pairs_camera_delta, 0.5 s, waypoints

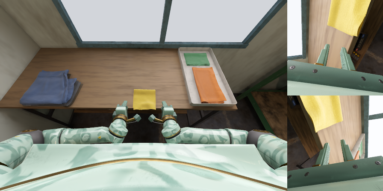R 118 61 627, -2 -47 88, 1 -88 -47, 30. L -106 58 627, 3 -47 88, -1 88 47, 30. Base. Head 0 60. Camera 1408, 0 -50 -87

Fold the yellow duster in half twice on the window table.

R: position x=-5 y=-8 z=+2 rotation rx=-6.8 ry=+0.0 rz=+0.0 grip=+3 | L: position x=+4 y=-8 z=+4 rotation rx=-6.5 ry=-0.2 rz=-0.3 grip=+3
